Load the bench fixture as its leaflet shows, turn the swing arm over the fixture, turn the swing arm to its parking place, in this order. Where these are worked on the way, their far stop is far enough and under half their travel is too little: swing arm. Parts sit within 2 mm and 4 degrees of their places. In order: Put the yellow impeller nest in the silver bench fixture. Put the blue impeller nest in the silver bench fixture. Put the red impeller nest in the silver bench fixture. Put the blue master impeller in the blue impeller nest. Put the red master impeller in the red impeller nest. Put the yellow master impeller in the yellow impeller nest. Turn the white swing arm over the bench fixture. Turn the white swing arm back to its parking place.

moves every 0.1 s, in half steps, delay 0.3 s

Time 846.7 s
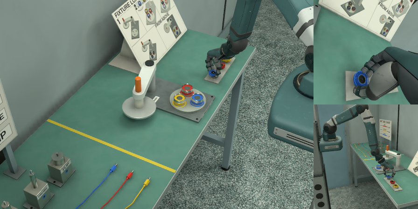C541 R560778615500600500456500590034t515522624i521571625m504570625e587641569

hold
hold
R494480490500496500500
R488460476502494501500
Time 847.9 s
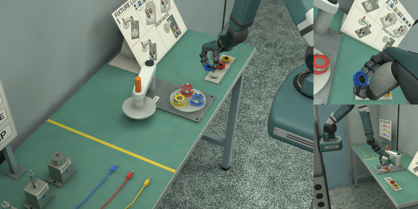C541 R550757592500600501441499581033t515522624i521571625m504570625e584620549

R469542434497484501500
R481538459499490502500
R490522479
R496508491
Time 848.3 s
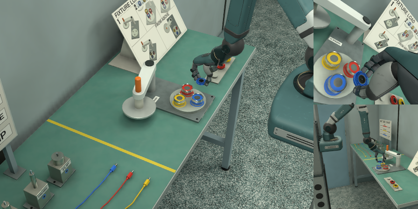C541 R542762573500600500428500570033t515522624i521571625m504570625e574624545

Rt500509499
hold
R499502502
R499514502
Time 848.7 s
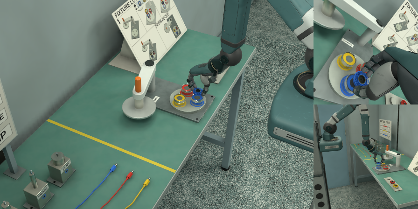C541 R540766569500600500426500568033t515522624i521571625m504570625e571626546

R499524502
R499526502
R500522500
hold
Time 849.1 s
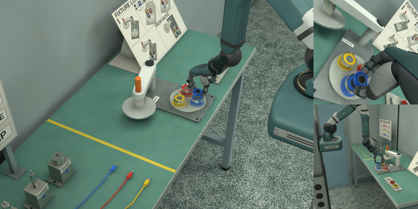C541 R540768569500600500426500568034t515521625i521571625m504570625e571627546

hold
hold
R500502500t500507498i500495499m500498499
Rt500503500i500498500m500499500
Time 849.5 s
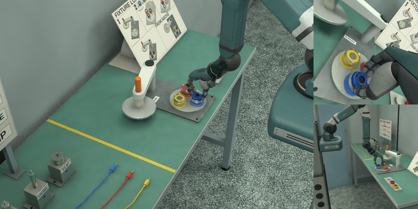C541 R540772569500600500426499568033t515521625i521570625m504569625e569631548

Rt500499500i500501500m500501500
Rt500497500i500503500m500504500
Rt500495500i500505500m500506501
Rt500492500i500509500m500511501
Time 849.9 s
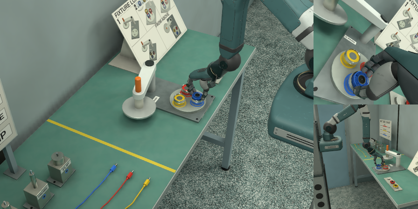C541 R540772569499600500426499568034t515521625i521571626m504569625e569631548

Rt500495500i500506500m500509500
Rm500504500
hold
Rt500501500
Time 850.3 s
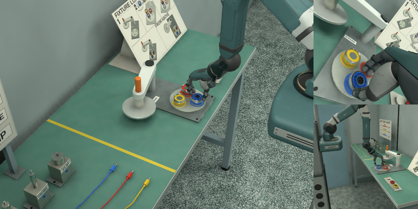C541 R540772569500600500426500568049t515514625i521578626m504578626e569632548

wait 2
R504488505
R511476514500504500500
R524470537500512500500
R537470560500518500500
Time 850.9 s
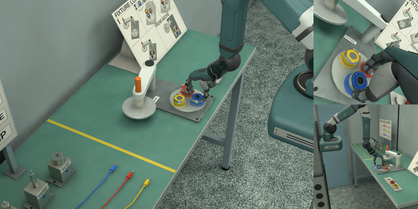C541 R540772569500600500426500568050t515514625i521579626m504580626e569632548

R545466579500522500500
R549462588498524499500
R550466595500524500500
R548478599500522500500
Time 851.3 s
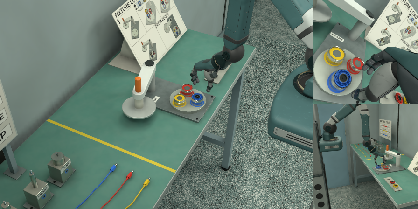C541 R546766579500600500433500575050t515514625i521579626m504580626e575627549

R545502600501522498500
R544522602500520500500
R545536600501518498500
R546542598503518499500
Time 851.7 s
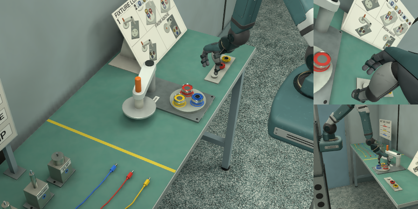C541 R555760598500600500448500585050t515514625i521579626m504580626e586622554

R545546591502516501500
R541546582502514501500
R533538562500510500500
R524528541500508500500
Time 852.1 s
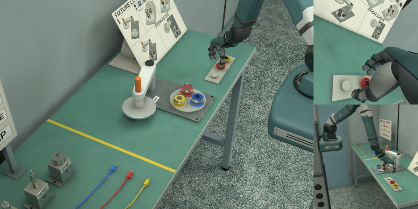C541 R564767619500600500460500592050t515514625i521579626m504580626e591631564

R514516521
hold
hold
hold
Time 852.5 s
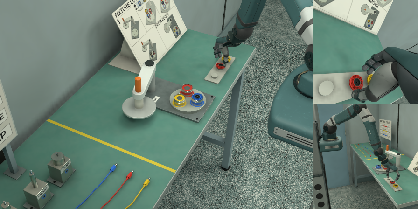C541 R570775631500600499467501594050t515514625i521579626m504580626e595641572

R500516500
R499530502
R497532501
R498526499
R498516499502498501500
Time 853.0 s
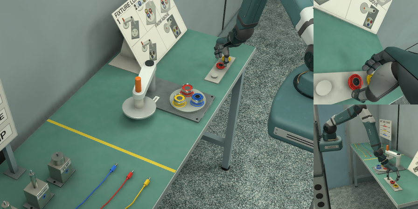C541 R570777631500600500467500594050t515514625i521579626m504580626e595644574

hold
R500500500500500500500
hold
hold
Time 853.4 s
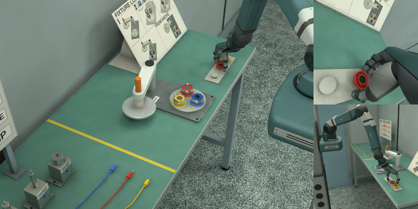C541 R570782631500600500466500594050t515514625i521579626m504580626e594647575

Rt500505500i500495500m500494500
hold
Rt500505500i500494500m500494500
Rt500505500i500494500m500494500
Rt500505500i500494500m500494500
Rt500505500i500494500m500494500
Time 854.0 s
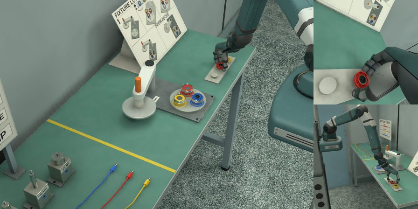C541 R570782631500600500466500594042t515518625i521575626m504575626e594647575

Rt500502499i500498499m500499499
Rt501506499i499496499m500499499
Rt501511498i499494499m500498499
R500498500t501511498i499494499
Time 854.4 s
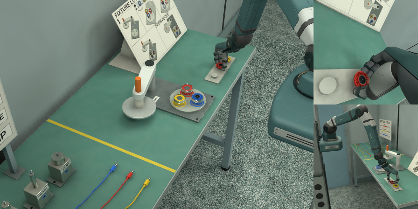C541 R570782631500600500466500594035t515520625i522571626m504570626e594647575

R500494500t501511498i500493498m500496499
R498482499
R498468499
R500456500
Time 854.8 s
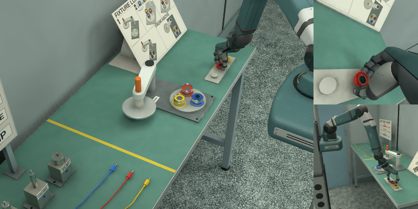C541 R570782631500600500466500594034t515521625i521570626m504570625e594647575

R501454503
R501470503
R499488502
hold
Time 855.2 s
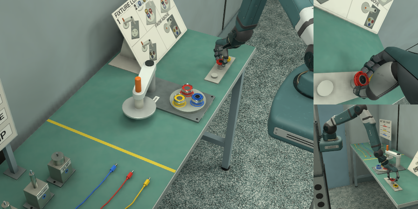C541 R569775631500600500466500594033t515522625i521570625m504569625e595642573

hold
R490496484500496500500
R476492467500492500500
R461490449500488500500
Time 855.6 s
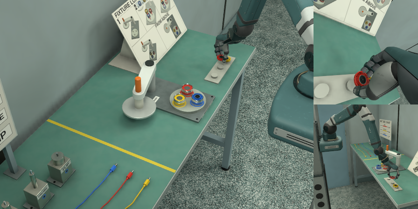C541 R569772632500600500466500594033t515522625i521570625m504569625e595639571

R448488435500484500500
R441488427500482500500
R439492426500482500500
R445494433500484500500
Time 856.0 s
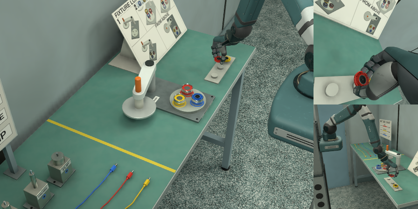C541 R564770624500600500460500592033t515522625i521570625m504569625e591635567

R452496444500486500500
R459496452500488500500
R459496454498488499500
R451498443498484499500
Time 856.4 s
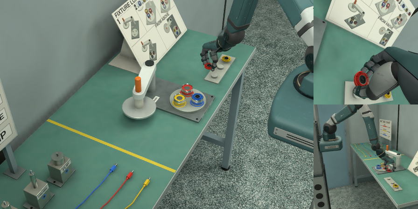C541 R553768611500600501450500586033t515522625i521570625m504569625e585632562

R444498430500482500500
R441498427499480502500
R441496431500480500500
R452498444500484500500
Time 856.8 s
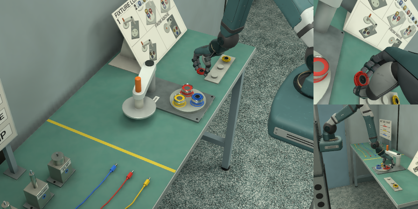C541 R544768600500600500441500581033t515522625i521570625m504569625e580631557

R467500460499490502500
R481500479t500510498m501496499
R491500491498498499500
hold
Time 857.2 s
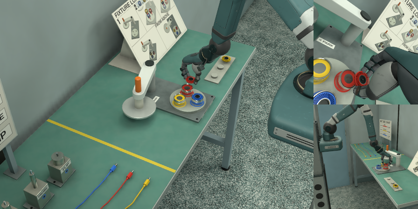C541 R533767587500600501430500572033t515522625i521570625m504569625e573630551

hold
hold
hold
R499512502
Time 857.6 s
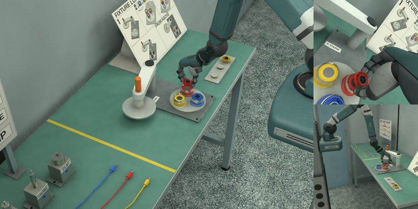C541 R531767584500600500429500570033t514521624i522570625m504569625e571630549

R498524504
R499524502
R500518500
R500510500
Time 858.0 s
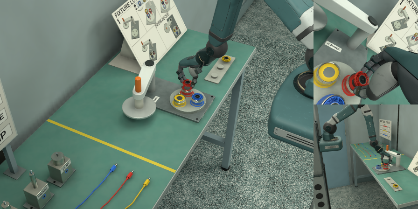C541 R531769584500600500429500570033t514521624i522570625m504569625e571630550

R500504500502500501500
hold
hold
Rt501508499i499495500m500498500
